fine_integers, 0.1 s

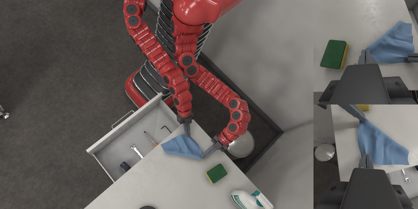R 343 533 197, 19 60 -77, 95 -30 0, 2. L 361 674 208, 68 2 -73, 3 -100 0, 2. Camera 739 561 1395, -29 -21 -93, -75 66 9
34316,53295,19715,-21246,-15571,-7558,155,36113,67447,20827,-29100,-424,-11493,154

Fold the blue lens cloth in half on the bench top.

34414,53157,23195,-20933,-16216,-7169,10,35640,67081,23957,-28622,-107,-11325,0
